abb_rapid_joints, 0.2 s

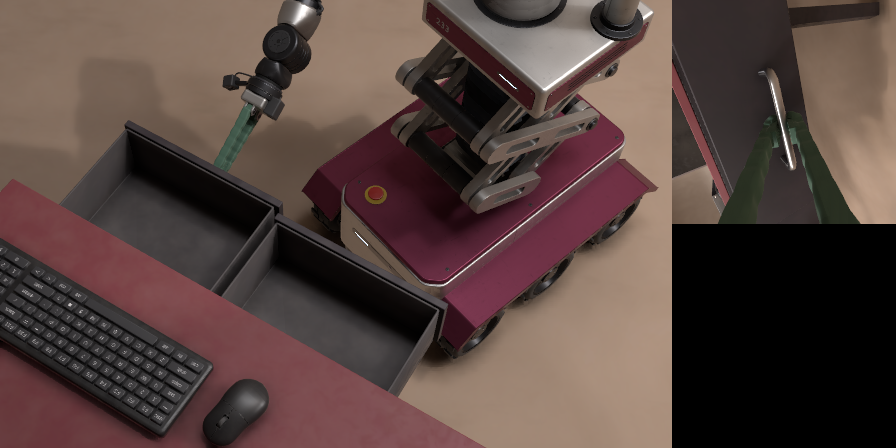R joints 89 112 59 105 -18 -10 -10, 581 -176 574, 86 28 -42, -40 -13 -91, 5. Torso joints 86. Camera 1134 773 2198, -34 -38 -86, -77 64 2
MoveAbsJ [88.6,111.7,58.6,104.6,-17.7,-9.8,-9.9], vmax, fine, tool0;
g_MoveTo 5.0;
Set_torso [86.4];

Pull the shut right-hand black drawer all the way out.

MoveAbsJ [89.5,111.6,58.1,105.2,-18.0,-9.4,-10.1], vmax, fine, tool0;
g_MoveTo 0.0;
